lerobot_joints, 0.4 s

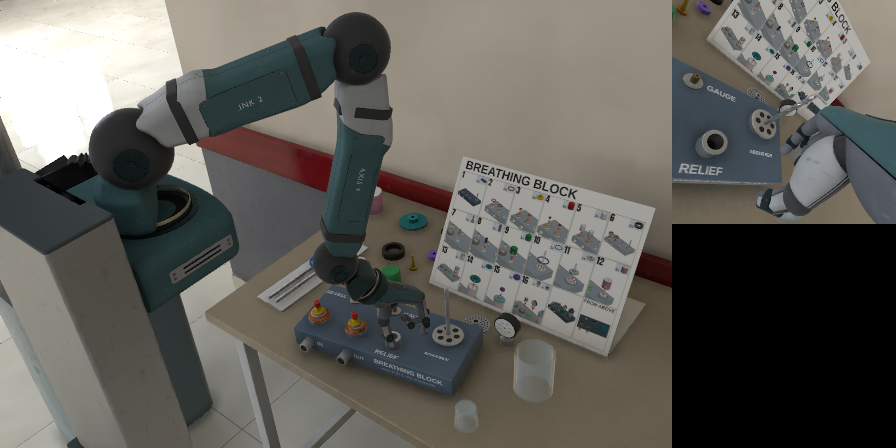R joints 35 70 128 -56 -16, 370 -214 127, -6 -16 -99, 92 -39 0, 33, tips 15 13 125, 15 80 126, 6 43 74. Torso joints 939. Base. Camera -354 -816 996, 58 61 -54, 66 -74 -12
{"j1.pos": 35.4, "j2.pos": 69.9, "j3.pos": 127.6, "j4.pos": -55.8, "j5.pos": -16.0, "grip.pos": 35, "thumb_x.pos": 14.8, "thumb_y.pos": 13.5, "thumb_z.pos": 124.7, "index_x.pos": 15.2, "index_y.pos": 80.3, "index_z.pos": 125.6, "middle_x.pos": 6.1, "middle_y.pos": 43.4, "middle_z.pos": 73.9, "t1.pos": 939.2, "forward.pos": 0.0, "left.pos": 0.0, "turn_left.pos": 0.0}

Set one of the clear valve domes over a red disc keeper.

{"j1.pos": 44.3, "j2.pos": 70.3, "j3.pos": 120.9, "j4.pos": -49.4, "j5.pos": -16.4, "grip.pos": 40, "thumb_x.pos": 14.8, "thumb_y.pos": 10.0, "thumb_z.pos": 124.7, "index_x.pos": 15.2, "index_y.pos": 83.7, "index_z.pos": 125.7, "middle_x.pos": 5.8, "middle_y.pos": 43.5, "middle_z.pos": 73.4, "t1.pos": 939.2, "forward.pos": 0.0, "left.pos": 0.0, "turn_left.pos": 0.0}
